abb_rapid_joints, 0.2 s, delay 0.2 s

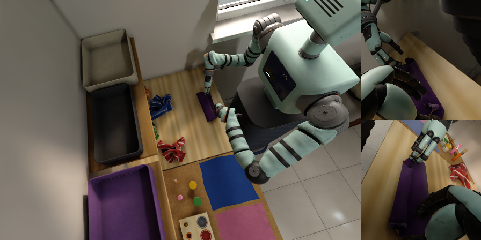R joints -8 16 5 130 87 -115 -11, 299 -222 47, 0 0 -100, 48 88 0, 36, tips 13 15 105, 18 64 105, 3 63 105. L joints 59 34 -82 115 67 -54 20, 289 -43 46, 0 0 -100, 1 100 0, 36, tips 13 -15 105, 18 -63 105, 4 -63 105. Torso joints 273. Base. Camera 568 332 955, -4 -40 -92, -96 25 -7
T_ROB_R: MoveAbsJ [-8.0,15.6,5.3,129.6,87.0,-114.6,-11.0], vmax, fine, tool0;
T_ROB_R: g_MoveTo 35.9;
T_ROB_R: Set_thumb [12.9,14.8,104.6];
T_ROB_R: Set_index [17.6,63.6,104.9];
T_ROB_R: Set_middle [3.2,62.9,105.1];
T_ROB_L: MoveAbsJ [59.4,33.9,-82.5,115.5,66.7,-54.3,20.2], vmax, fine, tool0;
T_ROB_L: g_MoveTo 35.8;
T_ROB_L: Set_thumb [12.7,-14.8,104.6];
T_ROB_L: Set_index [17.6,-63.3,105.0];
T_ROB_L: Set_middle [3.6,-63.3,105.1];
Set_torso [273.5];
Set_base [0.0,0.0,0.0];

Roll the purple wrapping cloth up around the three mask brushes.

T_ROB_R: MoveAbsJ [-6.5,19.7,6.2,131.9,91.1,-115.8,-5.0], vmax, fine, tool0;
T_ROB_R: Set_thumb [12.9,14.5,104.2];
T_ROB_R: Set_index [17.6,64.4,105.1];
T_ROB_R: Set_middle [3.2,63.0,105.1];
T_ROB_L: MoveAbsJ [61.4,37.3,-81.2,119.6,69.0,-55.7,22.3], vmax, fine, tool0;
T_ROB_L: g_MoveTo 35.7;
T_ROB_L: Set_thumb [12.7,-14.1,104.2];
T_ROB_L: Set_index [17.9,-62.7,104.8];
T_ROB_L: Set_middle [3.9,-63.1,105.0];
Set_base [0.0,-0.1,0.0];
